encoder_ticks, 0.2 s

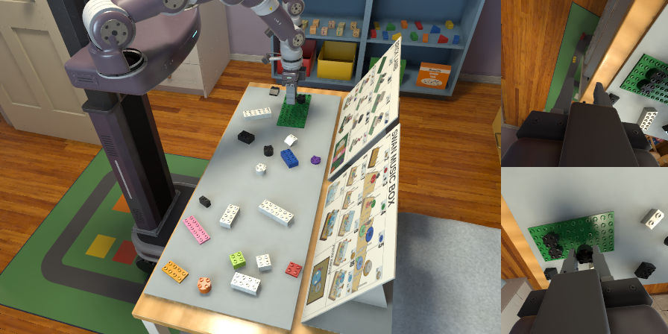R joints -43 74 10 59 -1 36 41, 435 155 84, 1 0 -100, 4 -100 0, 30. L joints 30 52 30 86 -1 12 -16, 390 378 86, -1 0 -100, 22 -98 0, 39. Torso joints 811. Base. Camera 657 -958 873, -24 67 -70, 96 27 -6
1559,2893,2163,2715,2036,2463,2519,30,2387,2637,2385,3029,2035,2190,1865,39,811,0,0,2048

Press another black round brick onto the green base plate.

1559,2893,2163,2715,2035,2463,2519,20,2388,2637,2385,3029,2035,2190,1865,39,811,0,0,2048
